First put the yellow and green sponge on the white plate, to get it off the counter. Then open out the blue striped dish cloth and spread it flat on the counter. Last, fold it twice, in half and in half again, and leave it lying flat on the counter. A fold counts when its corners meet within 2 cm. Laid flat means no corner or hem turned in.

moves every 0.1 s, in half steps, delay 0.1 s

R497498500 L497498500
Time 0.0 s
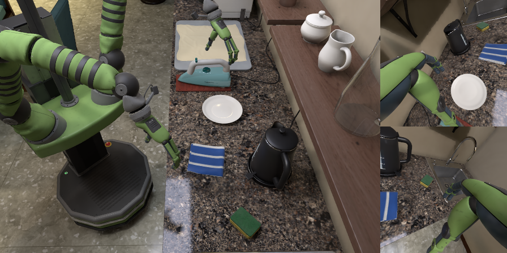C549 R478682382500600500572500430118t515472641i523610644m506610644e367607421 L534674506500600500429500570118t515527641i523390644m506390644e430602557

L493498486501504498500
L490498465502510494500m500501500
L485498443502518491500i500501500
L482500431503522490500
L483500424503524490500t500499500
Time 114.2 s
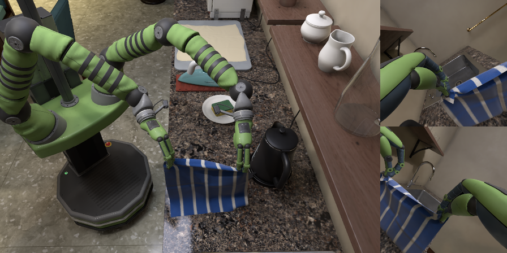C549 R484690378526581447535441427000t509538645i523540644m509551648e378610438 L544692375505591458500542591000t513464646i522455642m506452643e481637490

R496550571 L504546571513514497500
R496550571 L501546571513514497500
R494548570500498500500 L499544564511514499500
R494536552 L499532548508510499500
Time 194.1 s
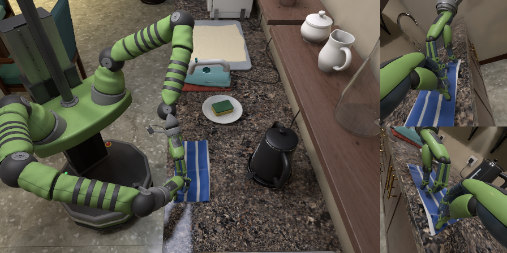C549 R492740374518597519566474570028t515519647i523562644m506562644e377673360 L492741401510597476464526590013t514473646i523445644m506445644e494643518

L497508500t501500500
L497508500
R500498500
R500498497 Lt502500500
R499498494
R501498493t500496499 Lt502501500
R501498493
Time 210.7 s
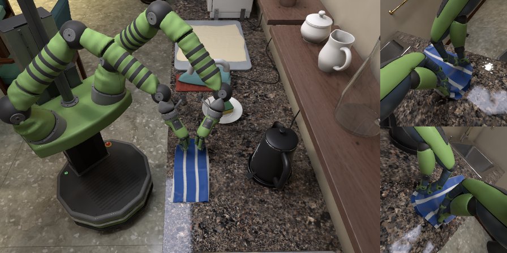C549 R494735431501600508554506416000t515535646i522546643m506548643e398633478 L517735432498600507549494587000t514465646i523454643m505452643e474625499

R494456492 L502456494
R492450491 L501450493
R495448491 L499448492
R495446491 L498446490
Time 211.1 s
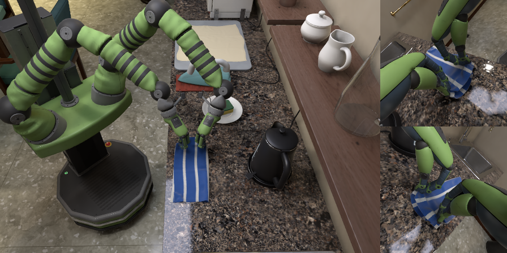C549 R493730430501600508554506416000t515535646i522546643m506548643e396631477 L517730432498600507549494587000t514465646i523454643m505452643e472623499

R496444489 L496444489
R495444488 L496442486
R496442486 L494442485
R496442486 L494442485
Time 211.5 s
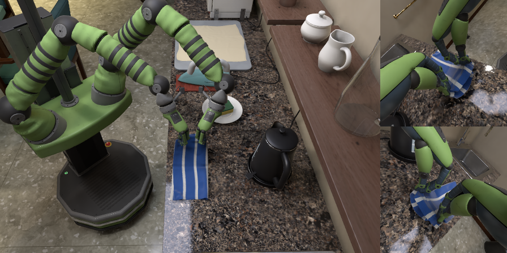C549 R493722428501600507554505416000t515535646i522546643m506548643e393627475 L517722430498600507548495587000t514465646i523454643m505452643e469621500

R497440485 L496440483
R497436482 L494436482
R496432476 L494432479500498500500e477488487
R496430473500498500500 L492428478
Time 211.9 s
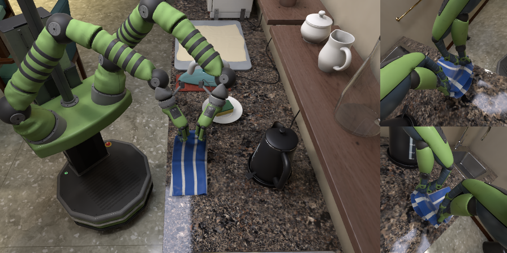C549 R493712426502600508554506416000t515535646i522546643m506548643e390624472 L517713427498600507549494587000t514465646i523454643m505452643e467619500

R494426469500494500500 L492426475500494500500
R494426466500492500500 L493424474500494500500
R492424465500490500500 L493424474500490500500
R491426467498490499500 L493426474500490500500
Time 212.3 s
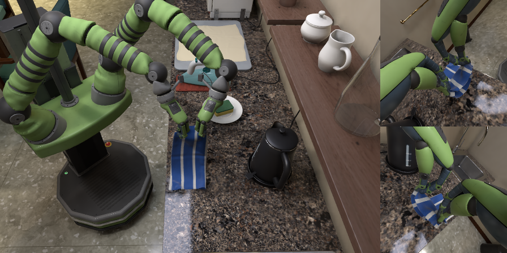C549 R492701421501600508556506417000t515535646i522546643m506548643e388620467 L516702424498600507547495588000t514465646i523454643m505452643e463617498

R491430467500488500500 L492430475500488500500
R491434470500488500500 L491436477500488500500
R493438471500484500500 L490440481500484500500
R493442471500482500500 L487442484500482500500
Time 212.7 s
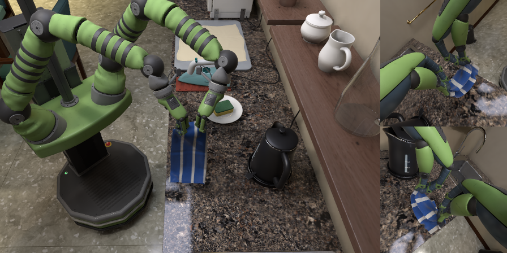C549 R492690416501600507561505421000t515535646i522546643m506548643e384615461 L515691420497600507541495591000t514465646i523454643m505452643e461615498

R493444468500478500500 L486444489498476499500e466480500
R493448468500474500500 L484446492498474499500
R495460475 L487462494
R496476486501488498500 L491478498
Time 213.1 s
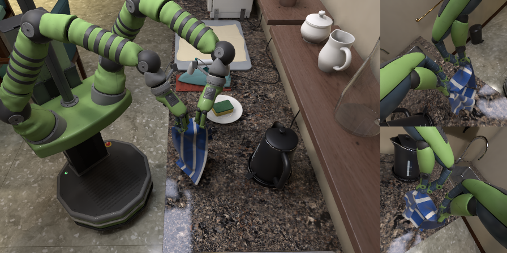C549 R491682411500600507569506428000t515535646i522546643m506548643e381612454 L514682417497600506531495595000t514465646i523454643m505452643e456612498

R497490495 L494492501500496500500
hold
hold
hold
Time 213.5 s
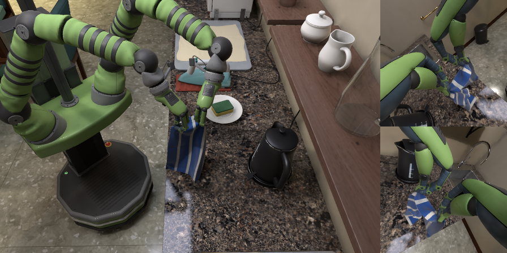C549 R491679410500600508573506432000t515536646i522546643m506548643e380611450 L513679417496600506526495596000t514465646i523454643m505452643e454611499

hold
hold
hold
hold
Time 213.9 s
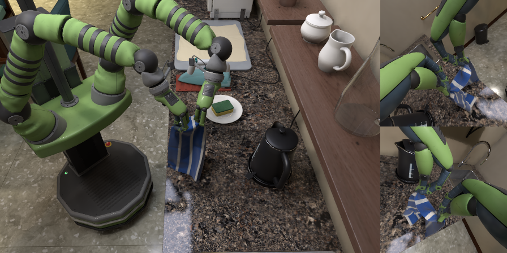C549 R491679410500600508573506432000t515536646i522546643m506548643e380611450 L513679417496600506526495596000t514465646i523454643m505452643e454611499

hold
hold
hold
hold
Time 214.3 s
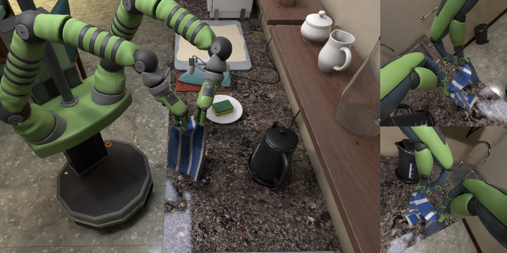C549 R491679410500600508573506432000t515536646i522546643m506548643e380611450 L513679417496600506526495596000t514465646i523454643m505452643e454611499

hold
hold
hold
hold
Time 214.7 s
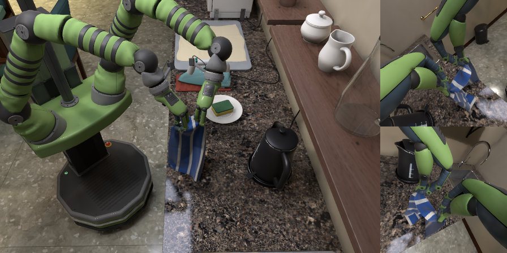C549 R491679410500600508573506432000t515536646i522546643m506548643e380611450 L513679417496600506526495596000t514465646i523454643m505452643e454611499

hold
hold
hold
hold
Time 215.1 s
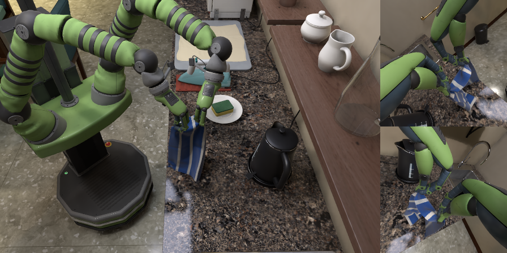C549 R491679410500600508573506432000t515536646i522546643m506548643e380611450 L513679417496600506526495596000t514465646i523454643m505452643e454611499

hold
hold
hold
hold
hold
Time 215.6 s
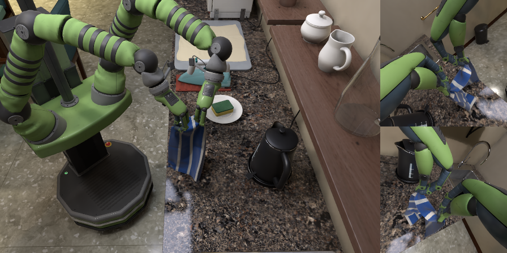C549 R491679410500600508573506432000t515536646i522546643m506548643e380611450 L513679417496600506526495596000t514465646i523454643m505452643e454611499

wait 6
R501498498 L504496498
R508498496 L509496495t502489499i499505498m500503499
R512498495 L515496494t501499500i500497500m501497500
R516498493 L516498493t501503500i500496501
R514498493 L515498491t501512501i500490501m501490501
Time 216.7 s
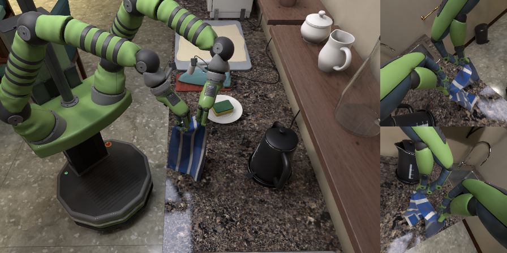C549 R492679409500600508573506432000t515536646i522546643m506548643e381612450 L515679416496600506526495596000t514463646i523452643m506451643e455612498

R514498493 L515498491t501508500i500496501m500498501
R514498493 L515496491t500509500i500493500m500494500
R516498493 L515498491t500503500i500497500m500497500
R516498493 L515498491t500508500i500492500m500491500
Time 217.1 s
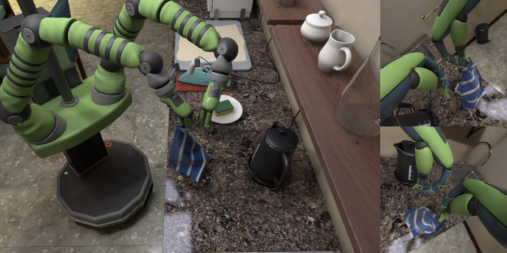C549 R495679408500600508573506432000t515536646i522546643m506548643e384613449 L518679415496600506526495596015t515474646i523444644m506445644e457614496

R516500493 L515500491t500512500i500489500m500488500
R511498496 L511498496t500512500i500488500m500488500
L506498499501498498500
L504494511500492497500
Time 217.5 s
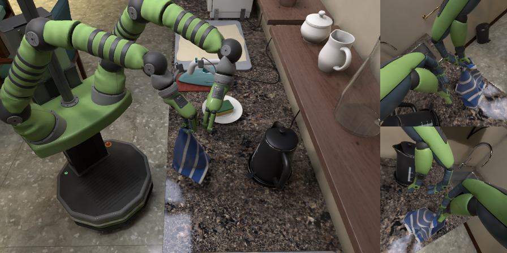C549 R498679407500600508573506432000t515536646i522546643m506548643e387615448 L521679414496600506526495596040t515486647i523432644m506431644e459616493

L505490519498486499500
L502490520
L501494514498492499500
hold
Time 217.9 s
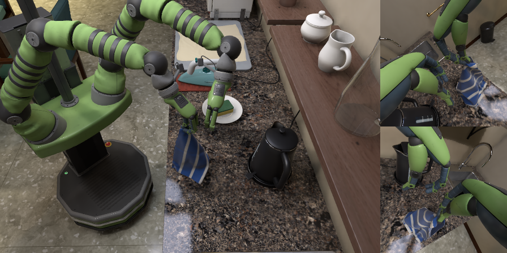C549 R498679407500600508573506432000t515536646i522546643m506548643e387616448 L522678416496600505520496598044t515488647i523430644m506430644e458614495

L497498500
hold
hold
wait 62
R498492496498500499500 L489506514498500499500i500501500m500501500
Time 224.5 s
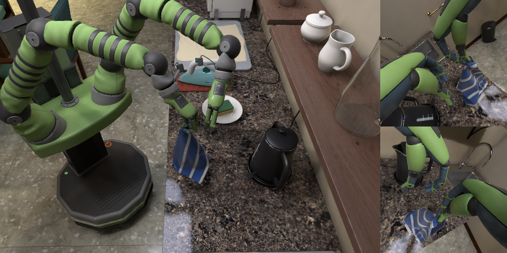C549 R498679407500600508573506432000t515536646i522546643m506548643e387616448 L522678417497600505519496598044t515488647i523430644m506430644e457614496

R499484492497502497500 L483512527
R500476487495504496500 L474520541497498497500t500497500i500503499
R503474487494504495500 L469520547497498497500t500499500i500502500m500502500
R504472485494504495500 L466524547495498496500t500498500i500502500m500501500
